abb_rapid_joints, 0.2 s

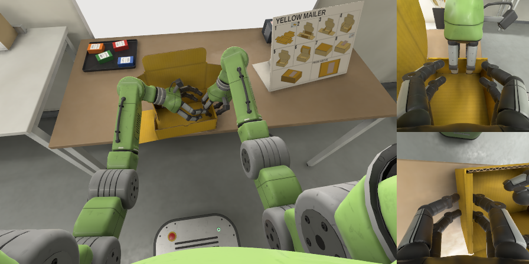R joints -2 3 64 38 61 -131 -40, 560 -128 778, -1 23 -97, -4 97 23, 7, tips 18 -12 144, 18 11 145, -18 12 145, -18 -10 144. L joints -7 1 52 47 91 -105 47, 556 -73 832, 5 -86 -51, -100 -6 1, 69, tips 18 42 147, 18 -43 147, -18 -43 147, -18 43 147. Torso joints 599. Base. Camera 100 -9 1429, 49 -7 -87, -13 -99 0
T_ROB_R: MoveAbsJ [-1.6,2.6,63.8,37.9,61.2,-131.1,-39.9], vmax, fine, tool0;
T_ROB_R: g_MoveTo 7.2;
T_ROB_R: Set_thumb [18.4,-12.5,144.5];
T_ROB_R: Set_index [18.4,10.7,144.5];
T_ROB_R: Set_middle [-18.4,12.2,144.6];
T_ROB_R: Set_ring [-18.4,-10.0,144.5];
T_ROB_L: MoveAbsJ [-6.8,1.0,52.1,46.8,91.0,-104.9,47.0], vmax, fine, tool0;
T_ROB_L: g_MoveTo 69.2;
T_ROB_L: Set_thumb [18.0,42.3,146.7];
T_ROB_L: Set_index [18.4,-42.9,146.9];
T_ROB_L: Set_middle [-18.4,-42.9,147.0];
T_ROB_L: Set_ring [-18.4,42.6,146.7];
Set_torso [599.4];
Set_base [0.0,0.0,0.0];

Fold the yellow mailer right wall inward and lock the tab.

T_ROB_R: MoveAbsJ [-1.5,2.7,63.7,37.9,61.3,-131.1,-40.0], vmax, fine, tool0;
T_ROB_R: g_MoveTo 0.0;
T_ROB_R: Set_thumb [18.4,-11.1,144.0];
T_ROB_R: Set_index [18.4,6.8,142.7];
T_ROB_R: Set_middle [-18.4,7.5,142.7];
T_ROB_R: Set_ring [-18.4,-4.7,142.3];
T_ROB_L: MoveAbsJ [-10.8,2.8,50.7,46.1,86.2,-100.5,47.2], vmax, fine, tool0;
T_ROB_L: Set_thumb [18.0,42.5,146.7];
T_ROB_L: Set_index [18.4,-43.3,146.9];
T_ROB_L: Set_middle [-18.4,-43.3,147.0];
T_ROB_L: Set_ring [-18.4,42.8,146.7];
